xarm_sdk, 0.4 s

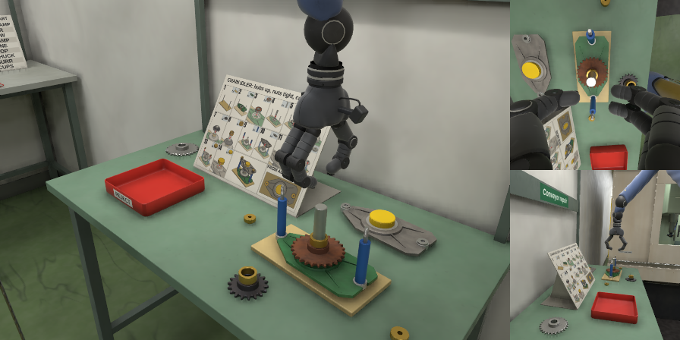R 223 -785 210, 0 0 -100, -68 73 0, 46, tips 0 -35 159, 15 34 160, -15 33 160. Base. Camera -477 -731 562, 90 8 -44, 9 -100 0
arm.set_servo_cartesian([223.4, -784.6, 209.6, -180.0, -0.1, -137.2])
arm.set_gripper_position(258)
arm.move_thumb(0.0, -35.2, 158.7)
arm.move_index(15.2, 33.6, 160.1)
arm.move_middle(-15.2, 33.4, 160.0)
base.move(0.0, 0.0, 0.0)

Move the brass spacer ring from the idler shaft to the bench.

arm.set_servo_cartesian([227.9, -793.3, 185.1, -180.1, -0.1, -133.1])
arm.set_gripper_position(259)
arm.move_thumb(0.0, -35.4, 158.7)
arm.move_index(15.2, 33.7, 160.1)
arm.move_middle(-15.2, 33.0, 159.9)
